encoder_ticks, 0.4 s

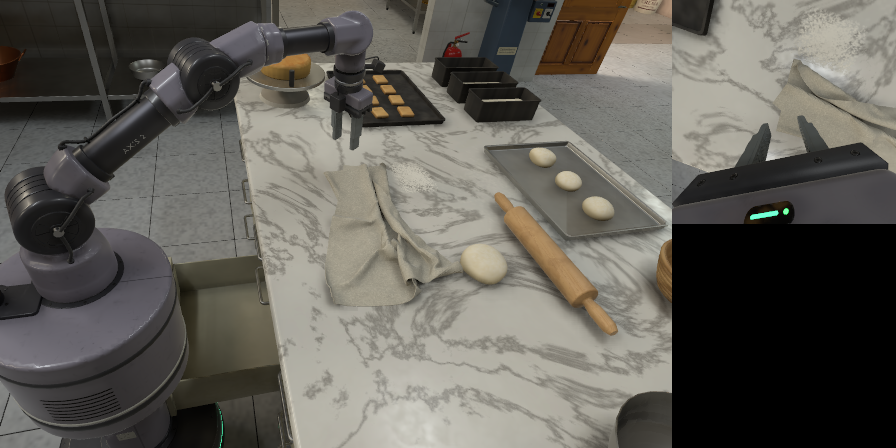R joints 69 51 40 -26 99 -42, 279 -589 989, 10 -9 -99, -84 -54 -4, 47. Torso joints 28. Camera -628 -283 1533, 72 -24 -65, -25 -97 9
2828,2629,2502,1747,3170,1575,47,28

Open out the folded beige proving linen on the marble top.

2852,2736,2410,1802,3155,1147,26,28
